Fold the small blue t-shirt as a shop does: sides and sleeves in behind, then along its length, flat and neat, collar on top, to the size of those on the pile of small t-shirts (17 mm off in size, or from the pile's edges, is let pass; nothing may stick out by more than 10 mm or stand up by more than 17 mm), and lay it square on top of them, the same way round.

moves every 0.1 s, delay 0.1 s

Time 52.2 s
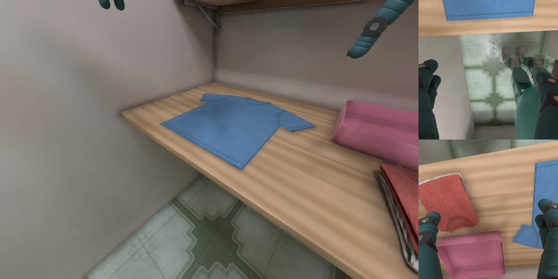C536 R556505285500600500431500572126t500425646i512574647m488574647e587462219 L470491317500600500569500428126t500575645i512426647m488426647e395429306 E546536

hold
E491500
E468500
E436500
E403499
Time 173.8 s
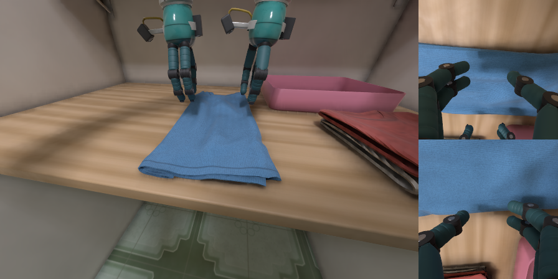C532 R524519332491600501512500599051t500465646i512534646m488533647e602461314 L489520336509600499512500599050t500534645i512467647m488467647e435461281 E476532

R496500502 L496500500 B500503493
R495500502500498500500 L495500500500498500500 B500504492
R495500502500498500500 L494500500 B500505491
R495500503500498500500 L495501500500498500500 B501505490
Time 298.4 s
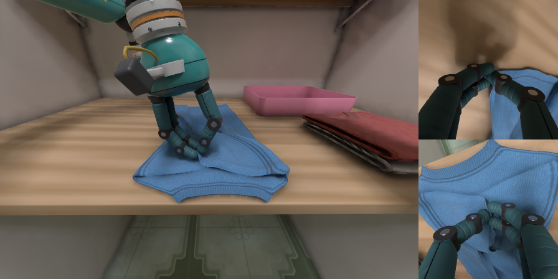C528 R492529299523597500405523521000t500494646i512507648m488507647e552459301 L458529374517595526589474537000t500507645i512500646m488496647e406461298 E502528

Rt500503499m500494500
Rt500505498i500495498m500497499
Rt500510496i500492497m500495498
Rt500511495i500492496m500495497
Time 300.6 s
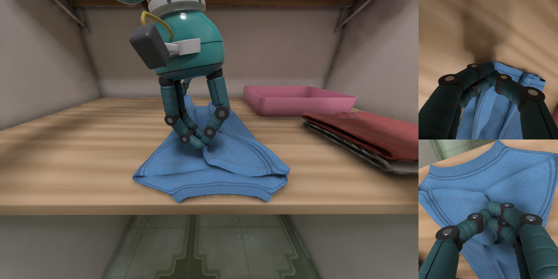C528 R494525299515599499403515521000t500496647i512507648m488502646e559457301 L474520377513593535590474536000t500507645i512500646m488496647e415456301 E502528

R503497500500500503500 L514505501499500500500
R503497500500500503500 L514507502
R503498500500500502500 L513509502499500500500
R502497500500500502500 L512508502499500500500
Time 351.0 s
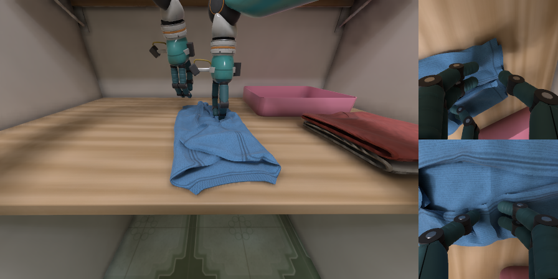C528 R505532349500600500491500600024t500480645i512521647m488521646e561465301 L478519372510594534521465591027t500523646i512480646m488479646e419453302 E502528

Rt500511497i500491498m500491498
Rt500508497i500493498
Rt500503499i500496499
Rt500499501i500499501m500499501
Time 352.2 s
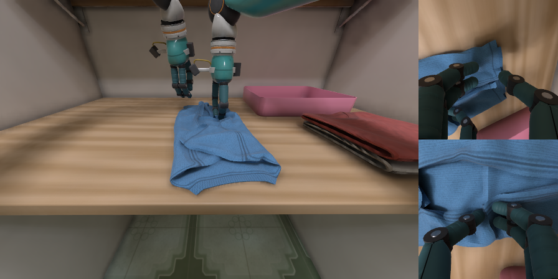C528 R505532349500600500491500600011t500486645i512514646m488514646e561465301 L478519372510594534521465591027t500523646i512480646m488479646e419453302 E502528

Rt500485500i500515500m500514500
Rt500487500i500513500m500513500
Rt500491500i500510500m500510500
Rt500493500i500507500m500507500
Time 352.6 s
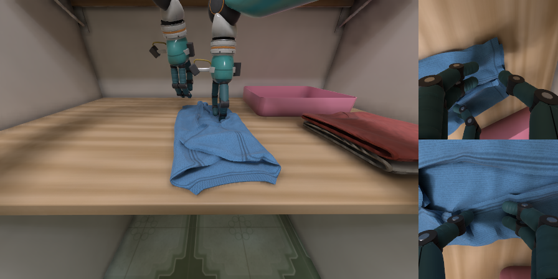C528 R505532349500600500491500600043t500469645i512529646m488529646e561465301 L478519372510594534521465591027t500523646i512480646m488479646e419453302 E502528

Ri500505500m500505500
Rt500502500i500498500m500499500
Rt500508499i500493499m500493499
Rt500513498i500489499m500489499
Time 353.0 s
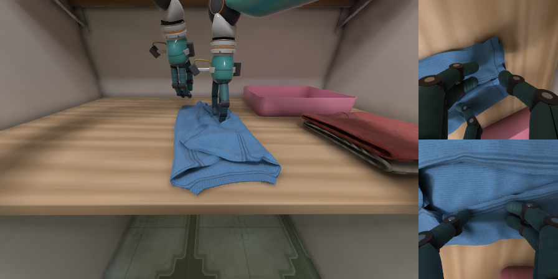C528 R505532349500600500491500600047t500467645i512531646m488532646e561465301 L478519372510594534521465591027t500523646i512480646m488479646e419453302 E502528

Rt500511498
Ri500493499m500493499
Rt500503500m500496500
Rt500500501i500498500m500498500
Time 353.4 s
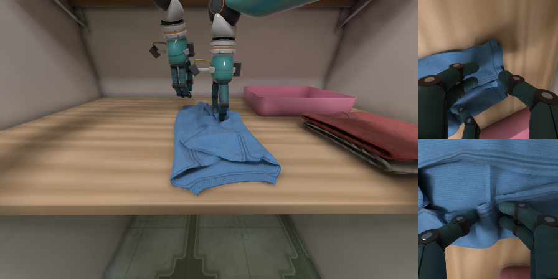C528 R505532349500600500491500600026t500479643i512521645m488522645e561465301 L478519372510594534521465591027t500523646i512480646m488479646e419453302 E502528

hold
Rt500498501i500500501m500500501
hold
R500497500t500498501i500501501m500501501
R500493500
R500489500
R500487500t500496500i500505500m500505500
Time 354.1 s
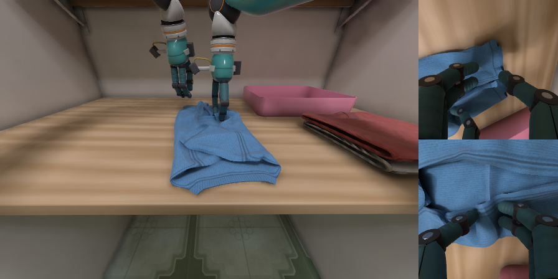C528 R505530349500600500491500600028t500477645i512521646m488521646e562463301 L478519372510594534521465591027t500523646i512480646m488479646e419453302 E502528

R500487500t500493500i500508500m500508500
R500488500i500507500
R500491500
hold
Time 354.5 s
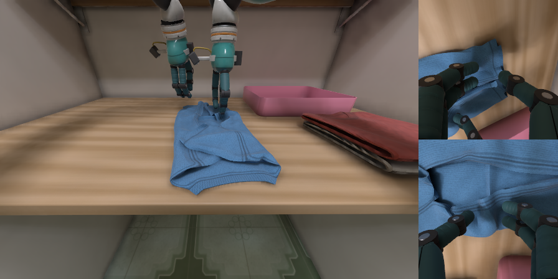C528 R505525349500600500491500600039t500471645i512527646m488527647e562461301 L478519372510594534521465591027t500523646i512480646m488479646e419453302 E502528

R500499500
hold
hold
R499498493500494500500t500491500i500509500m500509500
R499496486500488500500t500483500i500517500m500517500e509494499
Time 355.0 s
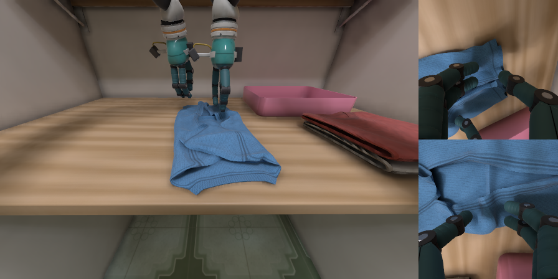C528 R505524349500600500490500599043t500470645i512529647m488529647e563461301 L478519372510594534521465591027t500523646i512480646m488479646e419453302 E502528

R500494484500485500500t500476500i500525500m500524500e511492498
R500493484500485500500t500476500i500527500m500527500
R500494484500485500500t500481501i500522500m500521500
R500496484499486500500t500488500
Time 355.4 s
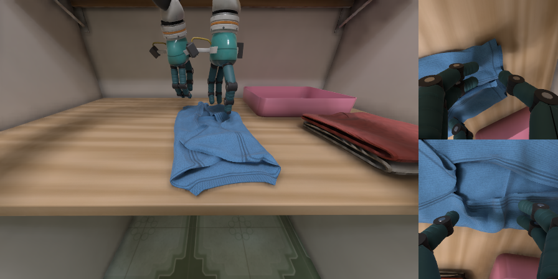C528 R505522342499600501468499595095t500444646i512556647m488556647e567458300 L478519372510594534521465591027t500523646i512480646m488479646e419453302 E502528

R499496485499486500500t500491500
R499496485500485500500
R499498485500485500500t500498500
R498500486499485500500
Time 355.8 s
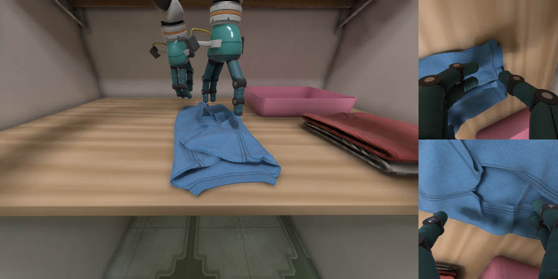C528 R504520336499600500450499587114t500434646i512565647m488564647e570458299 L478519372510594534521465591027t500523646i512480646m488479646e419453302 E502528

R498501485499484500500
R498501483500483500500
R498500482500483500500
R499500482500483500500e505496499
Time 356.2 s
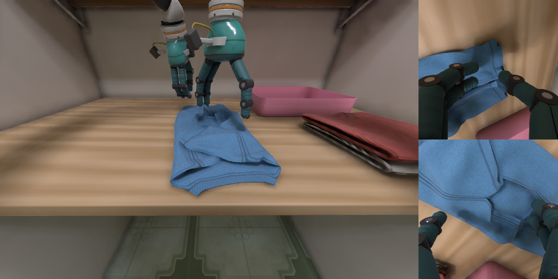C528 R504520329499600500431500572114t500434646i512565647m488564647e572458299 L478519372510594534521465591027t500523646i512480646m488479646e419453302 E502528

R499500482500483500500
R499501482499484500500
R499501483499484500500
R499501484500483500500
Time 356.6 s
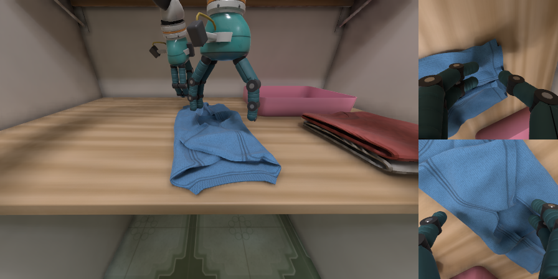C528 R503520321499600500415500552114t500434646i512565647m488564647e574457299 L478519372510594534521465591027t500523646i512480646m488479646e419453302 E502528

R499501484500483500500
R499502484500483500500
R499502485500483500500
R498501486499484500500
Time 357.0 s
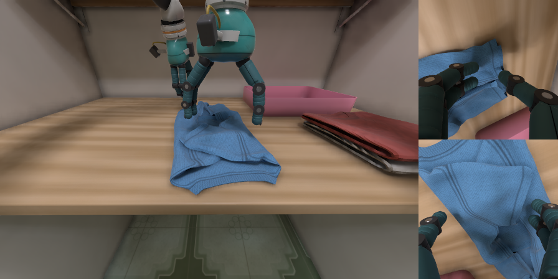C528 R503521314499600500404499529114t500434646i512565647m488564647e576457298 L478519372510594534521465591027t500523646i512480646m488479646e419453302 E502528

R498501488499485500500
R498502489500485500500
R498504491500488500500e498499500
R498505492500490500500
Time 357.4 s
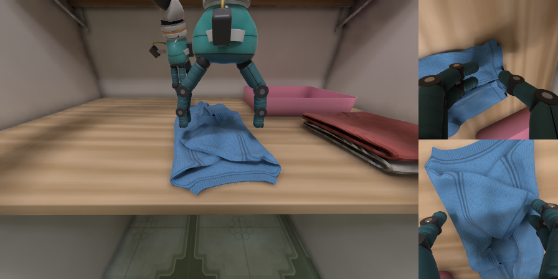C528 R502521308499600500400499503114t500434646i512565647m488564647e576458298 L478519372510594534521465591027t500523646i512480646m488479646e419453302 E502528

R499506493500491500500
R500508493500491500500
R500509494500491500500
R500508495500492500500
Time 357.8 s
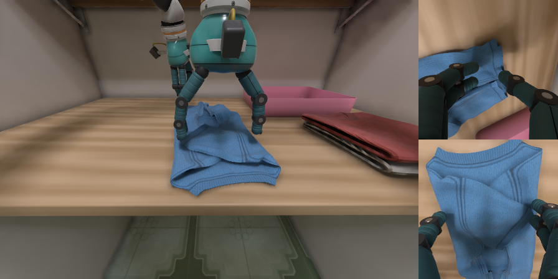C528 R501524305500600500400500490114t500434646i512565647m488564647e576459298 L478520372510594534521465591027t500523646i512480646m488479646e419453302 E502528

R500505498500495500500
hold
hold
hold
